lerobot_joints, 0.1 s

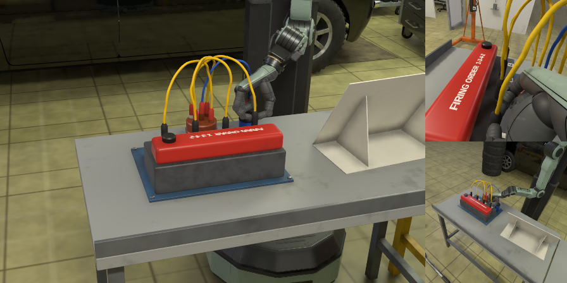R joints 24 -11 119 -27 -72 78, 459 -250 135, 44 -2 -90, -5 -100 0, 5, tips 23 38 128, 24 70 130, 8 54 75, -13 52 68. Torso joints 736. Base. Camera 1908 -668 843, -87 18 -46, 19 98 2
{"j1.pos": 24.4, "j2.pos": -11.4, "j3.pos": 119.1, "j4.pos": -27.0, "j5.pos": -72.3, "j6.pos": 77.6, "grip.pos": 4, "thumb_x.pos": 22.9, "thumb_y.pos": 38.0, "thumb_z.pos": 128.3, "index_x.pos": 24.2, "index_y.pos": 69.8, "index_z.pos": 130.1, "middle_x.pos": 8.4, "middle_y.pos": 53.6, "middle_z.pos": 75.3, "ring_x.pos": -13.4, "ring_y.pos": 51.6, "ring_z.pos": 67.8, "t1.pos": 735.9, "forward.pos": 0.0, "left.pos": 0.0, "turn_left.pos": 0.0}

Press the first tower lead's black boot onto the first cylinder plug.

{"j1.pos": 24.5, "j2.pos": -11.5, "j3.pos": 117.5, "j4.pos": -27.1, "j5.pos": -71.2, "j6.pos": 78.2, "grip.pos": 0, "thumb_x.pos": 24.1, "thumb_y.pos": 54.9, "thumb_z.pos": 120.5, "index_x.pos": 26.8, "index_y.pos": 54.8, "index_z.pos": 122.2, "middle_x.pos": 8.4, "middle_y.pos": 53.6, "middle_z.pos": 75.2, "ring_x.pos": -13.3, "ring_y.pos": 51.7, "ring_z.pos": 67.9, "t1.pos": 735.3, "forward.pos": 0.2, "left.pos": 0.0, "turn_left.pos": 0.0}
